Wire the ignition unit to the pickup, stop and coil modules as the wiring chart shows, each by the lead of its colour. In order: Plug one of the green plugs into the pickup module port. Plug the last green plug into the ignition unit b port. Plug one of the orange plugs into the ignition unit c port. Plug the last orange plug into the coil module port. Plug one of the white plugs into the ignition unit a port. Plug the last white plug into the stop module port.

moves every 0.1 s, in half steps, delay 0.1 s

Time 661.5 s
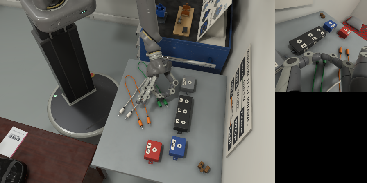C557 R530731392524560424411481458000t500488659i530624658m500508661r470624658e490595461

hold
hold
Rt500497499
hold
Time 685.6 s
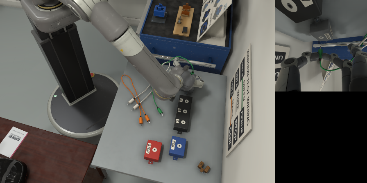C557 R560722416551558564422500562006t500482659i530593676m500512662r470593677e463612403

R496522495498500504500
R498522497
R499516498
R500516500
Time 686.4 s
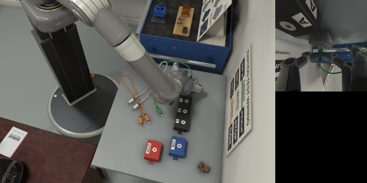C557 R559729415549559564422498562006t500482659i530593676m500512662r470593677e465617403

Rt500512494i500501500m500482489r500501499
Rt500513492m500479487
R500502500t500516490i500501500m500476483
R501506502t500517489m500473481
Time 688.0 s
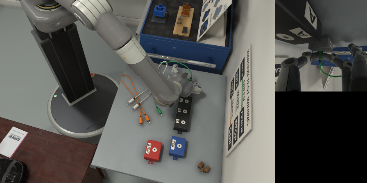C557 R559733415549560563422499562006t500483659i530595676m500512662r470594676e466621403

R500500500
R500496500
R500494500t500518488m500472480r500500501
R500492500t500515490i500497501m500477484r500497502
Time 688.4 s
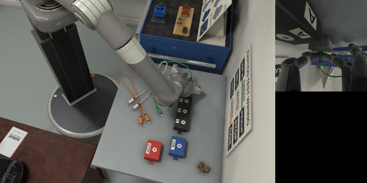C557 R559733415549560563422498562005t500483660i530595676m500512662r470594676e466620403

Rt500514491m500479486r500497501
R502494499t500516490i500499501m500476484r500499500
Rt500517489i500501500m500474482
Rt500519487m500472479r500502499
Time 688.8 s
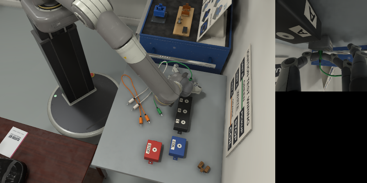C557 R560733415549560563422498562005t500483660i530592677m500512662r470592677e466620403

Rt500519486m500470478
R500496500i500501499
R500492500r500501500
R500488500
R500482500
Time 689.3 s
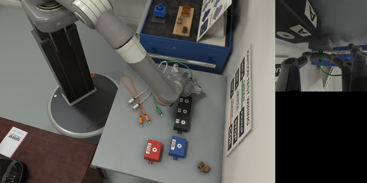C557 R560733415549560563422498562005t500483660i530594676m500512662r470594676e466620403

R500476500
R500468500
R497468500
R497472500t500518488i500499501m500473481r500498501
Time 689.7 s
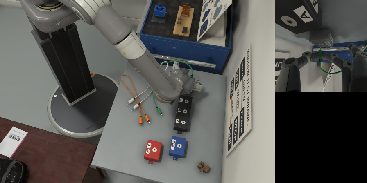C557 R560727415549560563422498562005t500483660i530594676m500512662r470595676e465616404

R497476500t500514491i500495502m500478486r500495502
R499484498t500511493i500496502m500482489
R500494500i500499501r500499500
Ri500502499r500502499
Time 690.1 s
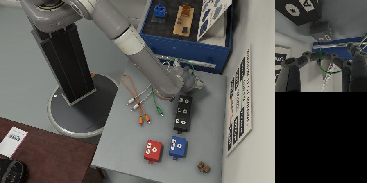C557 R560722415549560563422498562006t500483660i530591678m500512662r470590678e464611404

hold
hold
Ri500502499r500502499
R497506500502500499500
R497514500502500496500
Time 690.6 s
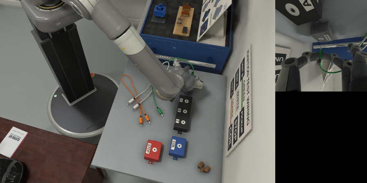C557 R560722415549560563422498562006t500483660i530593677m500512663r470593677e464611404

R497522500504500495500
R500524500e495528486
R500522500502500499500
R498518501
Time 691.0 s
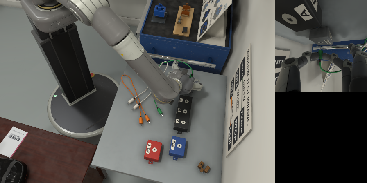C557 R559726415550557565422499562006t500483660i530594676m500512663r470594676e463616402

R498514501
R500512500
R500510500
hold
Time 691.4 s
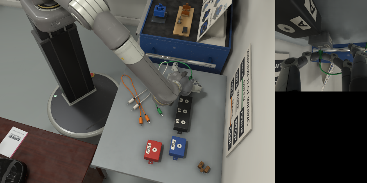C557 R559730415550557565422499562006t500483660i530594676m500512663r470594676e464619402

hold
Rt500513492m500480487r500501500
Rt500515491m500477485
R500504500t500517489m500473482
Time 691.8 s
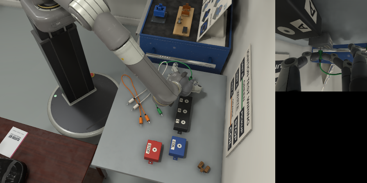C557 R559730415551557565422499562006t500483660i530594676m500512663r470594676e464620402

R501508502t500519487m500471479
R501512502t500521486m500469477
R501514502
R498514501
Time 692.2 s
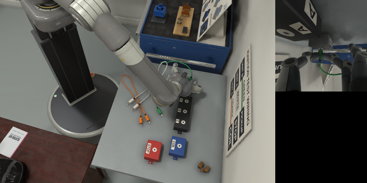C557 R559731415551557565422499562006t500483660i530594676m500512662r470595676e464621402

R498516501
R498520501500500500500
R501520502
R500518503
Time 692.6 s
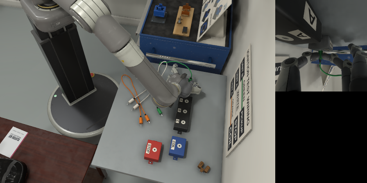C557 R559733415551556565422500562006t500483660i530594676m500512662r470595676e464623401

hold
hold
hold
hold
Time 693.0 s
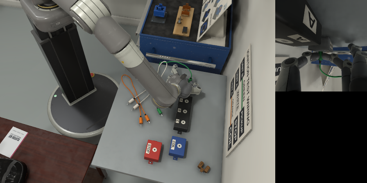C557 R559734415551556565422500562006t500483660i530594676m500512662r470595676e464623401

R500506500
R500500500
R500496500
R500494500
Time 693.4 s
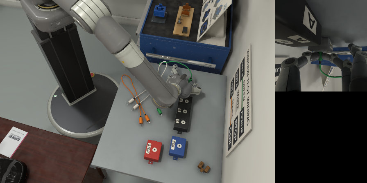C557 R559734415551557565422499562006t500483660i530594676m500512663r470595676e464623401

R500492500
hold
hold
R500496500t500511493m500483489
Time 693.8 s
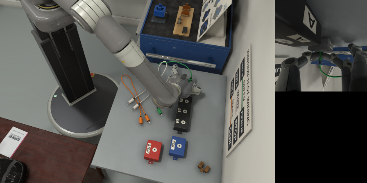C557 R559734415551557565422499562005t500483660i530594676m500512663r470595676e464622401

R500500500t500499500m500499500
Rt500498500m500501500
R499500498t500497500m500503500
R496498498t500495500m500505500
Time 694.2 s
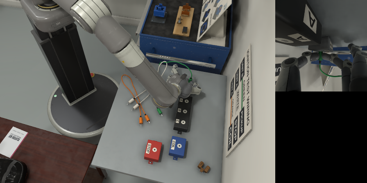C557 R559734415551557565422499562007t500482660i530594676m500512663r470595676e464623401

R494496495t500493499i500509496m500509499r500508496
R490490490t500492498i500516491m500511498r500517491
R487480485t500495498i500517491m500508498r500520488
R481460477t500498499i500516490m500504499r500516489
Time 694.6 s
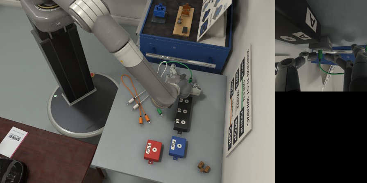C557 R558732413551557565422499562023t500475659i530605671m500522661r470606671e463621401

R474444472494500499500i500513491m500501499r500513490
R470436472475496493500i500512491r500510492
R468438476457492489500m500499499
R469446481445490489500e468382538
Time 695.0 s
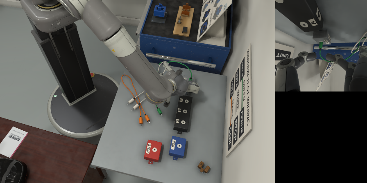C557 R552720407552563558421510560027t500474658i530622659m500524660r470622659e459608401

R467454482440488489500i500501499e470388547
R467462482437486492500r500501499e477398557
R470468482436484497500e482412560
R469476485437482502500i500502498e489426563
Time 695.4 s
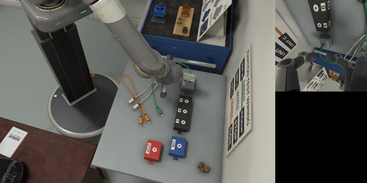C557 R545711402554579529418541540026t500474658i530623659m500523660r470624657e452583411

R469480485436482504500
R468486484437482509500
R468492484437482512500
R471498484440482517500
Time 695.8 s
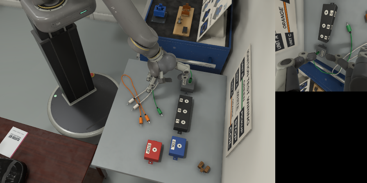C557 R538707397549587496413549505026t500474658i530623659m500523660r470625657e449569424

R471504484443482520500
R472508486445482520500e557490587
R471514484449486522500e556504576
R470524482450488527500e564520570
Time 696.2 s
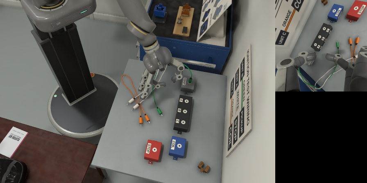C557 R531707393540585466409532474026t500474658i530623659m500523660r470625657e457564440

R465540483449486532500e579538571
R468554484449486535500e592560569
R470572482452488535500
R475582486464492529500
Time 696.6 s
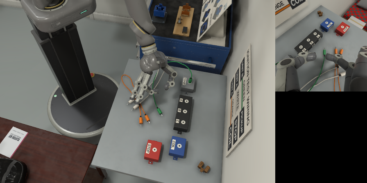C557 R523716388526576440410498457026t500474658i530623659m500523660r470625657e472571453

R487576492481498514500
R495556496
R497528500
R500510503500500500500
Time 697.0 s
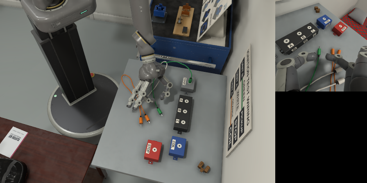C557 R520730386521570431412483456026t500474658i530623659m500523660r470625657e486587458

hold
hold
hold
R501510492
